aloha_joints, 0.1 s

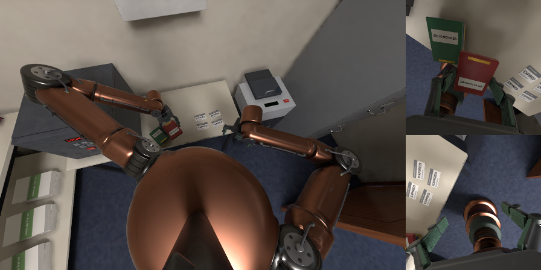R joints 75 36 -66 132 82 -99 109, 400 0 223, 0 0 -100, 0 -100 0, 138. L joints 39 109 -73 142 87 -46 112, 293 400 115, -8 -23 -97, 94 -35 0, 89. Torso joints 379. Camera 83 30 954, 31 19 -93, 52 -86 0
[0.680, 1.900, -1.277, 2.484, 1.510, -0.801, 1.947, 0.64, 1.309, 0.623, -1.151, 2.303, 1.432, -1.723, 1.896, 1.00, 0.379]

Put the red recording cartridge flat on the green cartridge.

[0.611, 2.035, -1.339, 2.478, 1.573, -0.675, 1.826, 0.58, 1.310, 0.622, -1.152, 2.303, 1.431, -1.724, 1.897, 1.00, 0.379]
